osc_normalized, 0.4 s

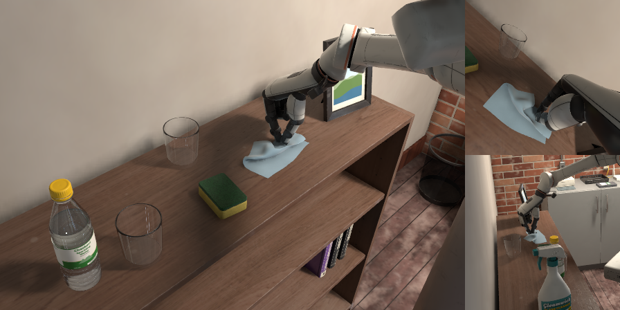R 580 260 972, -2 -3 -100, 60 80 -3, 0, tips 21 59 176, 24 74 178, 9 64 89, -15 61 80, -31 59 73. Camera -340 378 1631, 79 0 -62, 3 -100 3

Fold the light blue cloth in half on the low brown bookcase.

[-0.007, -0.003, -0.029, 0.000, 0.000, 0.000, 1.00, 0.000, 0.000, 0.000, 0.000, 0.000, 0.000, 0.000, 0.000, 0.000, 0.000, 0.000, 0.000, 0.001, 0.003, -0.012]
